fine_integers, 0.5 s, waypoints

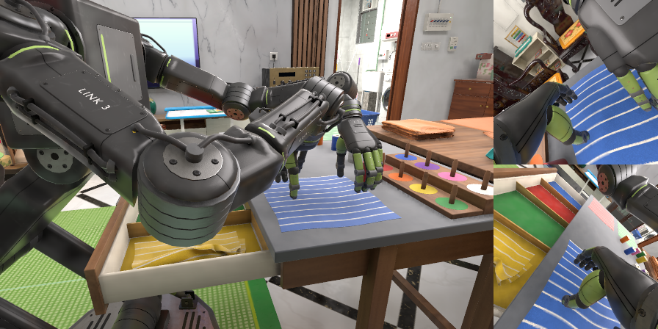R 437 -27 786, -1 0 -100, -20 98 0, 71, tips 15 4 124, 21 90 125, 4 90 125, -13 90 122, -28 92 108. L 587 -3 785, 0 0 -100, -19 98 0, 71, tips 15 -4 124, 21 -90 125, 4 -90 125, -13 -91 122, -27 -91 109. Base. Camera 353 -607 1041, -1 94 -33, 100 0 -2
43679,-2680,78559,3090,-31204,-59,7140,1480,373,12429,2138,9030,12532,381,8997,12500,-1278,9018,12190,-2792,9199,10827,58661,-285,78506,2999,-31226,-30,7108,1463,-391,12387,2106,-9013,12519,381,-8986,12499,-1267,-9088,12198,-2698,-9096,10857,0,0,0

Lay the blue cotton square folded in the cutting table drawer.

44192,-2584,78587,3086,-31247,-49,7197,1489,497,12424,2134,9062,12530,386,9008,12501,-1284,9039,12189,-2746,9186,10818,59090,-196,78527,3021,-31269,-47,7151,1473,-466,12386,2071,-8972,12517,387,-8979,12501,-1263,-9120,12197,-2783,-9188,10774,-37,4,0
